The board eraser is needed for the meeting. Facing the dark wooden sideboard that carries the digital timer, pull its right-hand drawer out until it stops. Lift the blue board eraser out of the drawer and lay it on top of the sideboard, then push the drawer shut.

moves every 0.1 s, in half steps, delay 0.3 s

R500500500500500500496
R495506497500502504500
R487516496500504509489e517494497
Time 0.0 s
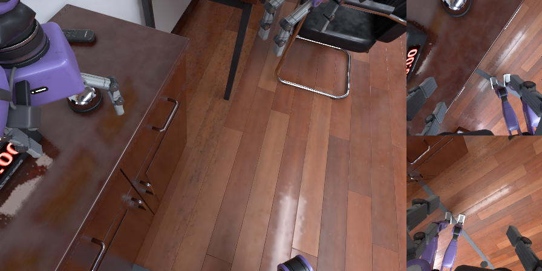C562 R562584361501600499590499544128e631559336 L455589300502600499590499543128e442564226

R477532493498508517500e530490493
R467544490497512525481e540498491
R460554487497514530500
R456558485498516532490
R454558484499518535500
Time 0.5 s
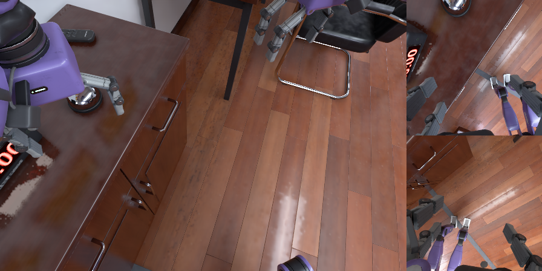C562 R557591359489599498592510539109e636558334 L455589300502600499590499543128e442563226

R455558487498516537489
R454556489496516536500
R455558492497516534490
R454558489499516535500e534536490
R455560487499516535490
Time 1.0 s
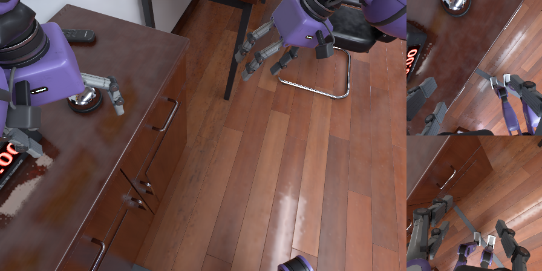C562 R545608355460592500589539524090e646569332 L455589300502600499590499543128e442563225

R453560486497516534500
R452556488497516534490
R453558486499516535500
R453556486499516535490
R453558486499516535500
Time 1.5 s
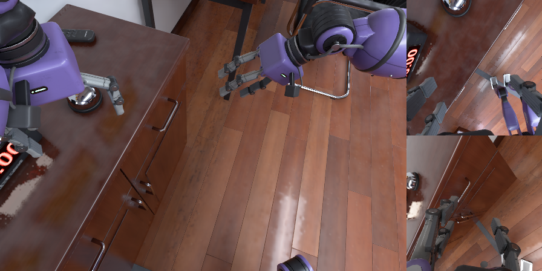C562 R531625352434575507575565510066e652581330 L455589300502600499590499543128e442564226

R452558483499516535490
R453558482497516534500
R452556483497518534490
R448558488499518535500
R442560492499518535495e454668411
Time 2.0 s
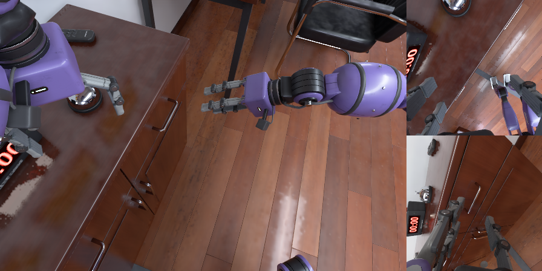C562 R517641347416551517552585499048e651602326 L455589300502600499590499543128e442564226

R432556502499514529500e431656404
R421548512499510520500e408622420
R423538520499508511500e410574452
R437526520e428530483
R454514517e447508499
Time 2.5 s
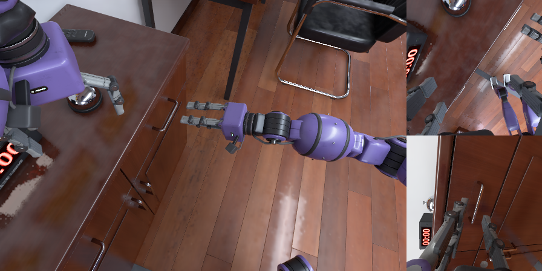C562 R499656346408528527527596492035e636640307 L455589300502600499590499543128e442564226

R465510512
R478508509
R489504504
hold
R500500500500500500465
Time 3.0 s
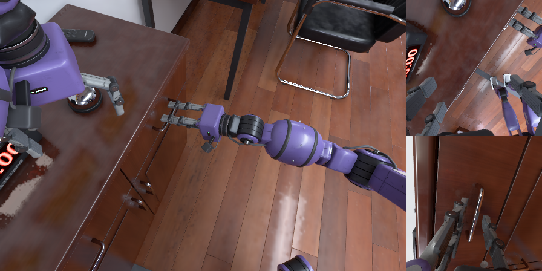C562 R487661350408527528525596491036e623643306 L455589300502600499590499543128e442564226

hold
hold
hold
hold
hold
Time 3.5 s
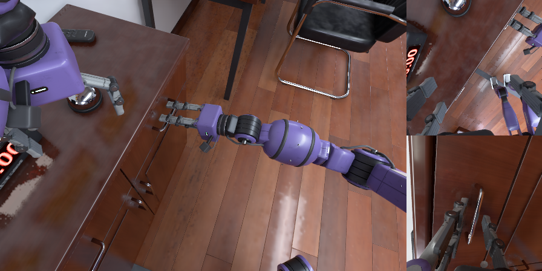C562 R486661350408527528525596491026e622643306 L455589300502600499590499543128e442564226

hold
hold
hold
hold
R500496500
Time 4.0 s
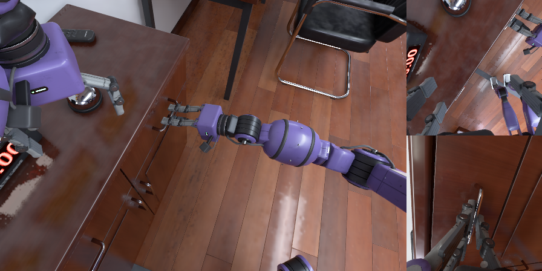C562 R486661350408527528525596491009e622643306 L455589300502600499590499543128e442564226

hold
hold
R519496494
R542496487
R569496478
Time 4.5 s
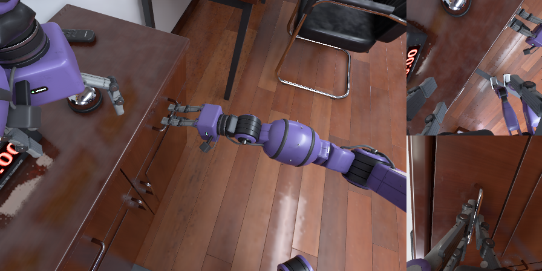C562 R486661350408527528526596491009e622643306 L455589300502600499590499543128e442564226

R586496473
R597496470e594506463
R600498469e595504455
R602496469
R602496469
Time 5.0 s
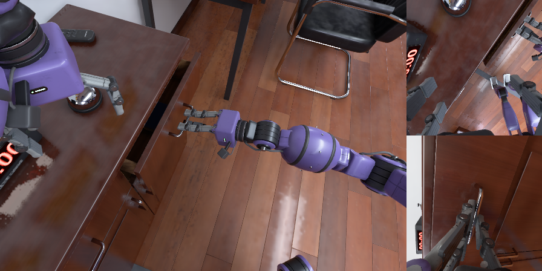C562 R505661344408527528526596491009e641645300 L455589300502600499590499543128e442564226

R602494469
R599494470
R598492472
R597492474
R596492476
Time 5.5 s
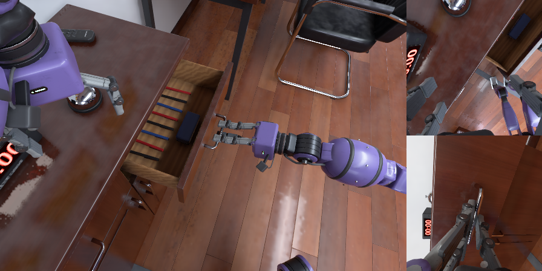C562 R532661335408527528525596491009e668639289 L455589300502600499590499543128e442564226

R588492479
R571492486
R553492492
R539494497
R531494500
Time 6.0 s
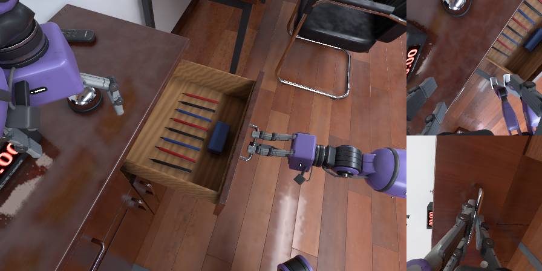C562 R556661327408527528526596491009e689623280 L455589300502600499590499543128e442564226

R521494503
hold
hold
R513496504 L522506506500494500500e502494505
R511496505 L539516517498488499500e504488511
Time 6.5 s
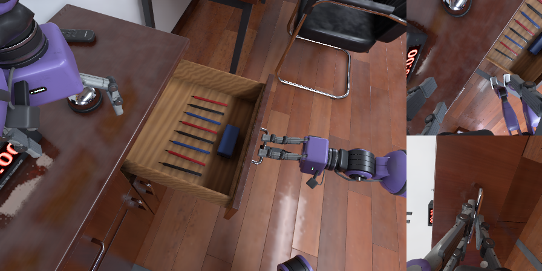C562 R560661325408527528526596491009e693618279 L455589300502600499590499543128e442564226

R508496506 L558526526498482499500e506482519
R505496504 L572534535497476496500e510480529
L582540542497472496500e515492543
L587546545497470496500
L591546546498470495500
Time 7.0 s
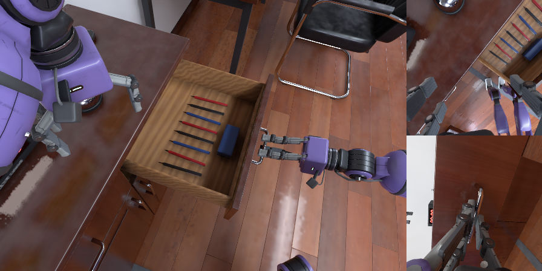C562 R560661325408527528526596491009e692618279 L466595306503600497584499555128e444560230

L593546547498470495500
L593542546498470495500
L593542543498470495500e530520561
L592542545497472496500e535518561
L593542546499472497500e542522565
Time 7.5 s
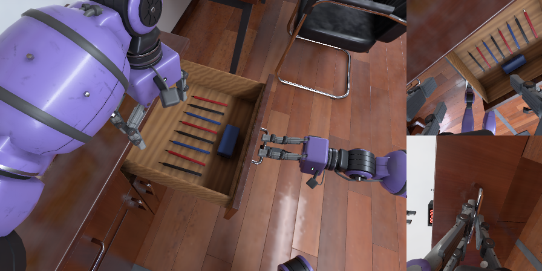C562 R560661325408527528526596491009e692618279 L491607319508600496564498577128e451566248

L592544545500472496500e543524559
L584554541498474495500
L572564535499478497500
L561574525501484498500
L549580517501488498500
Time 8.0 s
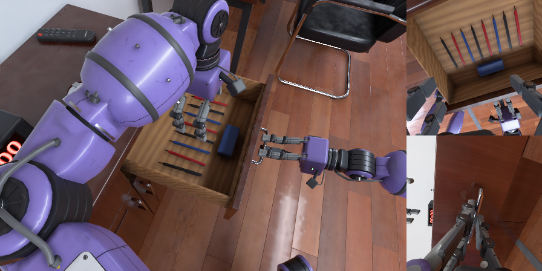C562 R560661325408527528526596491009e692618279 L516620331512599496541499591128e462572265

L540582513501492498500
L531582509
L524576505
L517560502
L511544501
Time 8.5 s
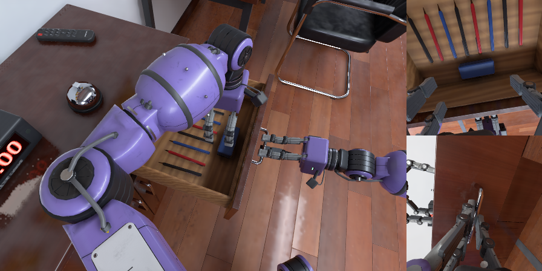C562 R560661325408527528526596491009e692619279 L529641336514599496531499595128e470584272

L506522501
L502506501
hold
hold
L504516495500502500500
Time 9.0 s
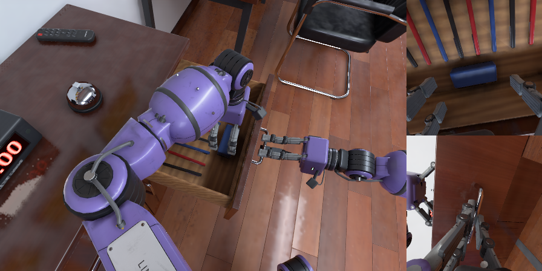C562 R560661325408527528526596491009e692618279 L532651337514599497532498595128e472590272

L508536493500506500500
L510550494
L509552495
L506544496
L505532498
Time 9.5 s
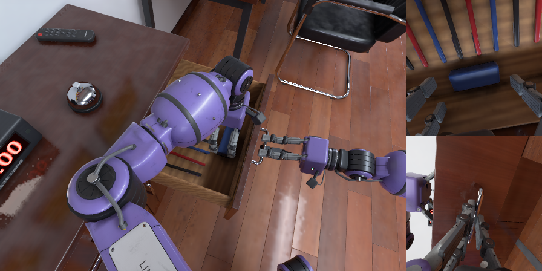C562 R561661325408527528526596491009e692618279 L533658336514599497534498594128e473594272

L503516499
hold
hold
L500498500500500500460
L500498500500500500460
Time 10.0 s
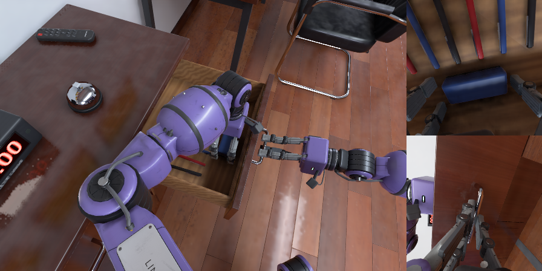C562 R561661325408527528526596491009e692618279 L534665335514599497534498594128e474598271

L500500500500500500460
L502500501
hold
L500498500500500500460
L500500500500500500490
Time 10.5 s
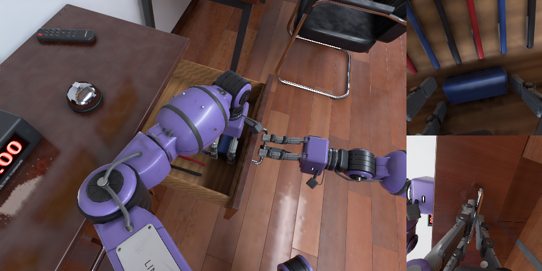C562 R561661325408527528526596491009e692618279 L534665335514599497534498594118e474598271

L500500500500500500490
L500500500500500500490
hold
hold
hold
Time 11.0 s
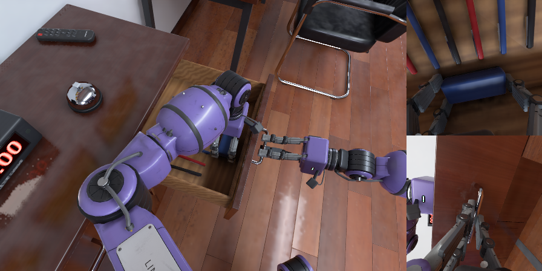C562 R561661325408527528526596491009e692618279 L534665335514599497534498594109e474598271

hold
hold
L500480500
L495456502
L489430504
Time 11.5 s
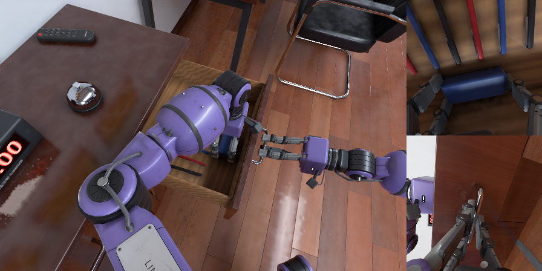C562 R561661325408527528526596491009e692618279 L534665335514599497534498594109e474598271

L487412505
L484398506e489442504
L479394506e489438504
L474392507e490442502
L469396505e491446500
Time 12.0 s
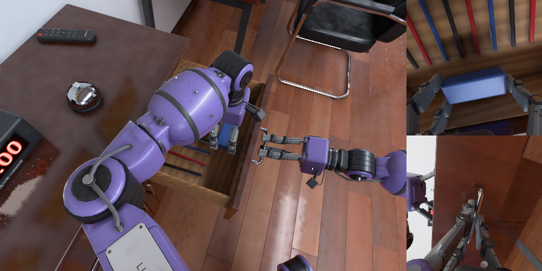C562 R561661325408527528526596491009e692618279 L531646336514599497534498594109e471588271

L458398500e485446490
L443408490
L424428478
L411450468
L404472460
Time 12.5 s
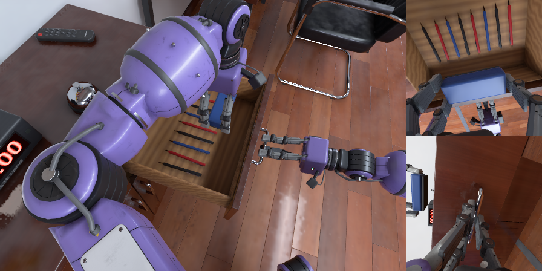C562 R561661325408527528526596491009e692618279 L520617336514599497534498594109e466573269

L401490456
L402500454e454492431
L402502454e458490431
L402502454e463492431
L401504452
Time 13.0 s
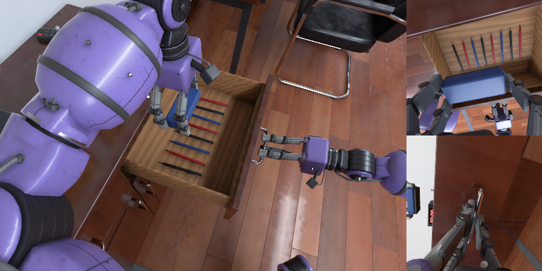C562 R561661325408527528526596491009e692618279 L494611326514599497534498594109e453570252

L401502452
L401502452
L402500454
L403500457
L407504457e488488452
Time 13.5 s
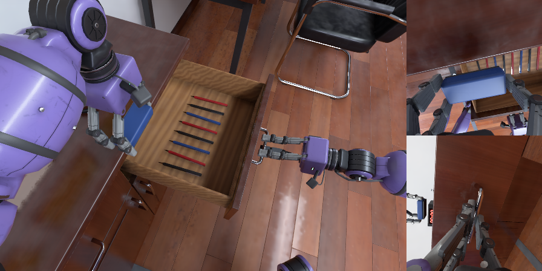C562 R561661325408527528526596491009e692618279 L466611313515599497534498594109e444568233

L416510461e492488458
L444520473
L473526487
L493520496
hold
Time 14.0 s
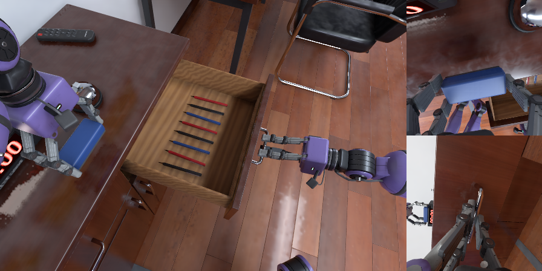C562 R561661325408527528526596491009e692618279 L443614302515599497534498594109e441566221

L502498501
hold
hold
hold
hold
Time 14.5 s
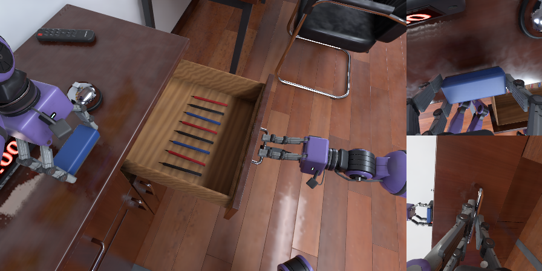C562 R561661325408527528526596491009e692618279 L442616302514599497534498594109e441567221

L502498501
hold
hold
hold
L500512500
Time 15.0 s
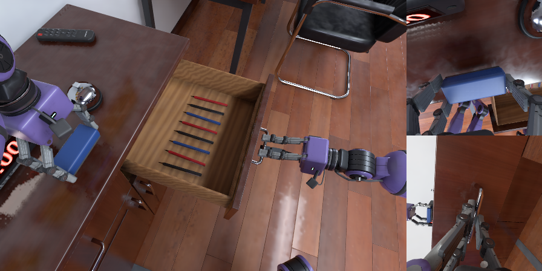C562 R561661325408527528526596491009e692618279 L442616302514599497534498594109e441567221

L501524498
L501532498
L500530500
L500526500
L500518500
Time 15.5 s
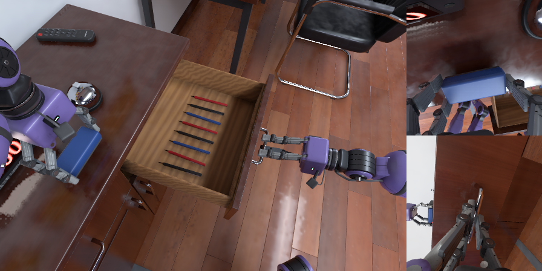C562 R561661325408527528526596491009e692618279 L442621302514599497534498594109e441568220

L500510500
hold
hold
L500506500500500500519
hold
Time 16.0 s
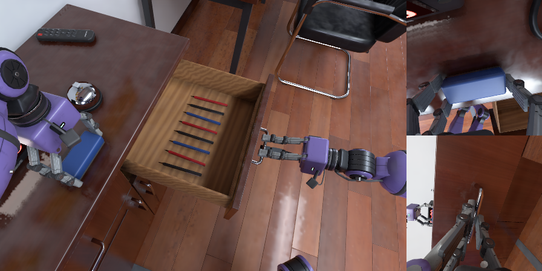C562 R561661325408527528526596491009e692618279 L442624302514599497534498594109e441570220

hold
hold
hold
hold
L500490500
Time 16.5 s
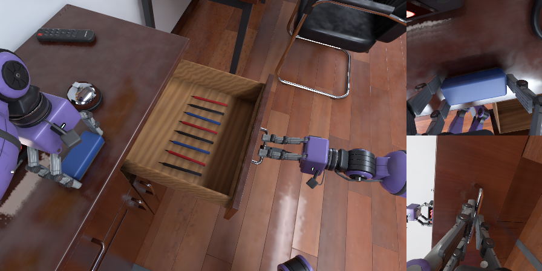C562 R561661325408527528526596491009e692618279 L442625302514599496534498594128e441570220

L500474500
L501452498
L504430495
L512416488
L524412474
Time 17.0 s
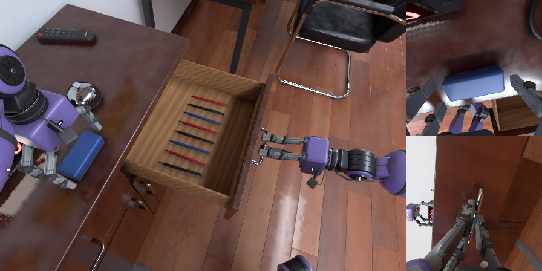C562 R561661325408527528526596491009e692618279 L442620302514599497534498594128e441568220

L534420463e497462474
L538436458
L534454463
L524470474
L514484485
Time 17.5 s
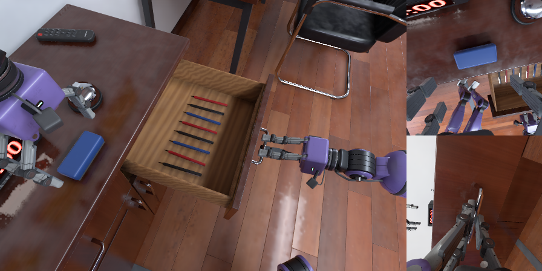C562 R561661325408527528526596491009e692618279 L449598294513599497534498594128e441560215

L508494493
L503498499
L500500500
hold
hold
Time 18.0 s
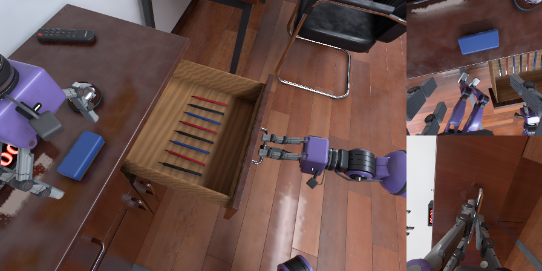C562 R561661325408527528526596491009e692618279 L452594290514599497534498594128e441558212

R486496511
R465496516
R440496527
R424496532
R414496534
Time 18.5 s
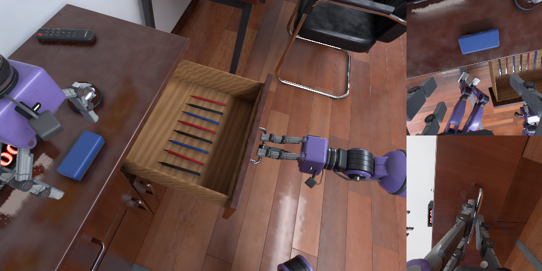C562 R557661326408527528526596491009e690621280 L452594290514599497534498594128e441558212

R410496534
R410496534
R410496534
R410496534e412538535
R410496534e410530534
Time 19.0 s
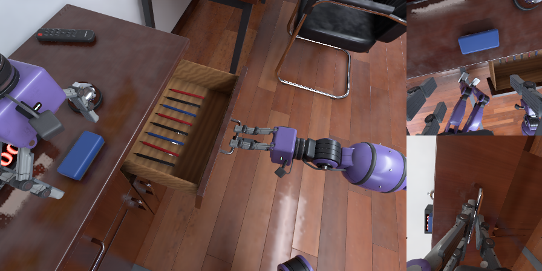C562 R534661334408528528526596491009e670637288 L452594291514599497534498594128e441558212

R410496534e410526530
R412498535e410520530
R410498534e408512529
R412498535
R420500532
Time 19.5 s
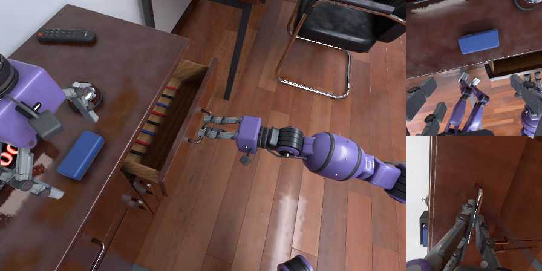C562 R510661342408527528526596491009e646645298 L452594290514599497534498594128e441558212

R431500527
R450500520
R465500516
R472500513
R476500513
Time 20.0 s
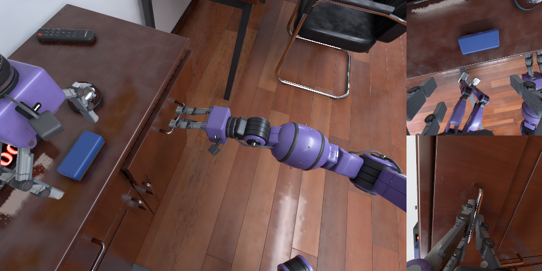C562 R490661349408527528525596491009e626645304 L452594290514599497534498594128e441558212

R485500508
hold
hold
R490500506500502500531
hold
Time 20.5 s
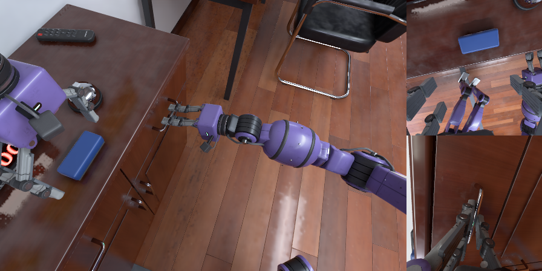C562 R487661350408527528525596491009e622644305 L452594290514599497534498594128e441558212

hold
hold
hold
hold
R500502500500500500500
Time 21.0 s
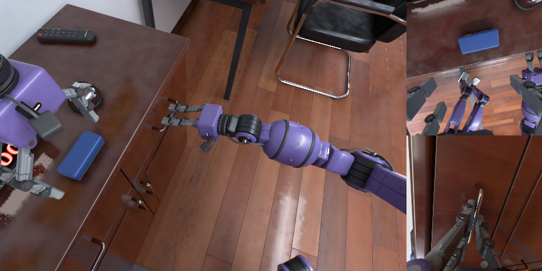C562 R486660351408527528525596492017e621644305 L452594290514599497534498594128e441558212

hold
R503500499
R513498495
R529492490
R550486484500500500505
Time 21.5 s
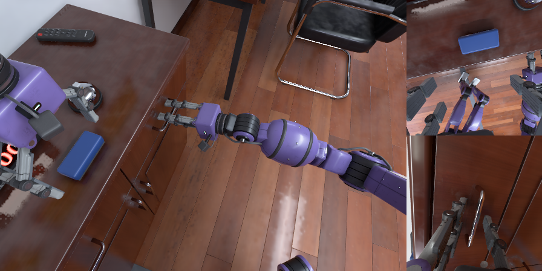C562 R485661351408527528525596491040e621644305 L452594291514599497534498594128e441558212

R565478481500500500515
R576474477
R578468473500500500525
R572470475
R561472481499498502530
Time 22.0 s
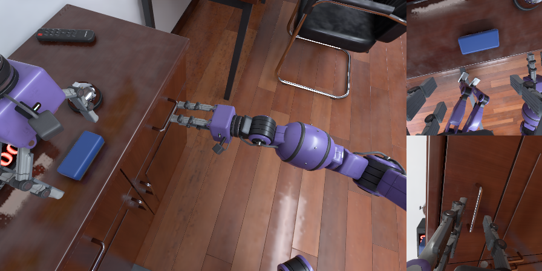C562 R500656347408527529526596491040e635645301 L452594290514599497534498594128e441558212

R545480486
R529488490
R516494494500500500500
hold
hold
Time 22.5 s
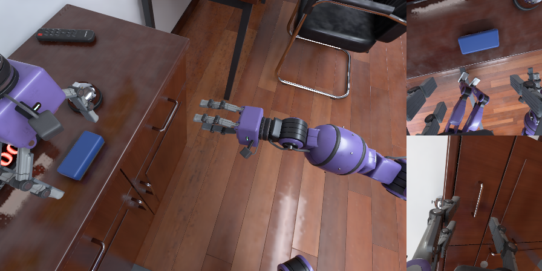C562 R515650341408527528525596491070e650642298 L452594290514599497534498594128e441558212

hold
hold
hold
R500502500
hold
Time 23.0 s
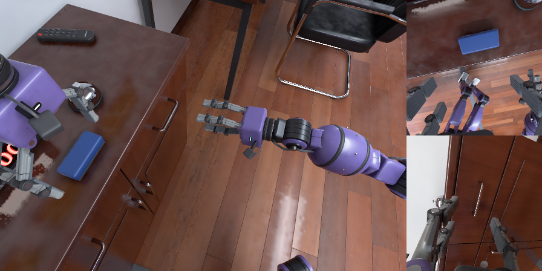C562 R515650341408527528525596491070e651642298 L452594291514599497534498594128e441558212

hold
hold
hold
hold
hold
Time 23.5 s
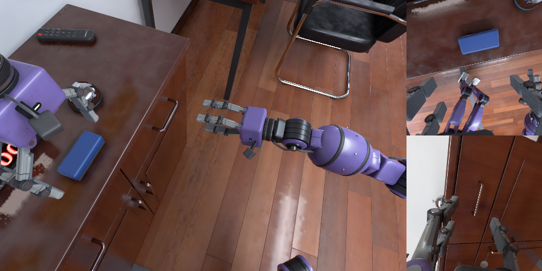C562 R515650341408527528525596491070e651642298 L452594290514599497534498594128e441558212

hold
hold
hold
hold
hold
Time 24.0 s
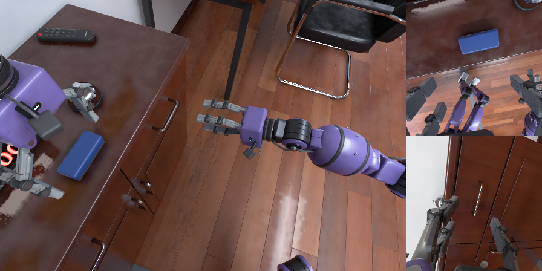C562 R515650341408527528525596491070e651642298 L452594290514599497534498594128e441558212

hold
hold
hold
hold
hold
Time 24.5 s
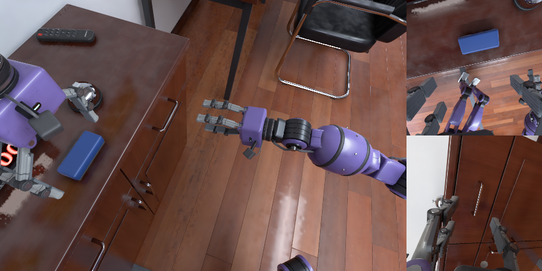C562 R515650341408527528525596491070e651642298 L452594290514599497534498594128e441558212

hold
hold
hold
hold
hold
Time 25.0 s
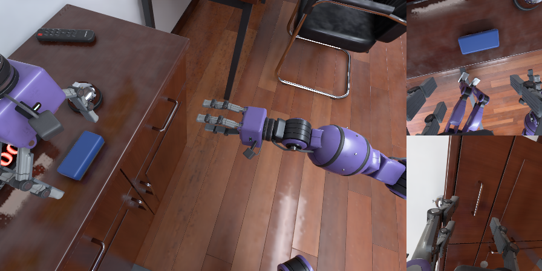C562 R515650341408527528525596491070e651642298 L452594290514599497534498594128e441558212

done
